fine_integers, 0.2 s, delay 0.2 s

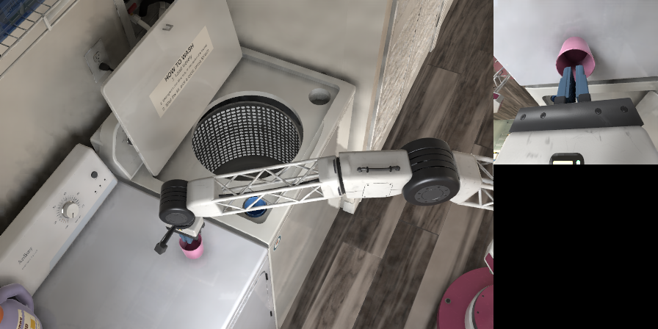R 339 1143 94, 0 1 -100, 64 76 1, 6. Camera -420 1085 1497, 55 -10 -83, -29 -95 -8
33939,114279,9422,-10760,-29486,-103,568

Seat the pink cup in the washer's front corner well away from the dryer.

33830,114411,6958,-10763,-29479,-100,784
